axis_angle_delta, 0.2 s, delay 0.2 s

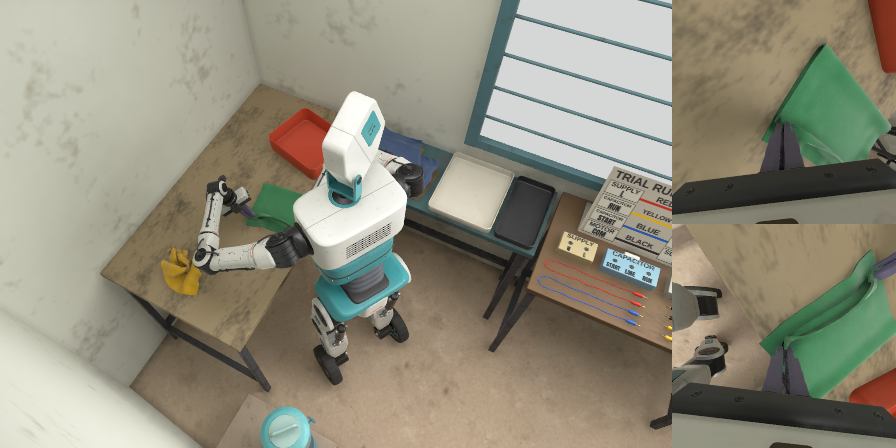R 288 60 830, 31 -6 -95, 94 -12 31, 5. L 482 213 829, -4 -34 -94, -12 -93 35, 3. Base. Camera -698 445 2596, 46 -24 -85, -53 -85 -4

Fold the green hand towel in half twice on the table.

right position: -0.1 0.1 0.0; rotation: 0.48 0.07 -0.87 0.8; gripper: 0.4
left position: -0.1 0.0 0.2; rotation: -0.18 0.14 0.97 1.4; gripper: 0.0
base: 0.0 0.0 0.0
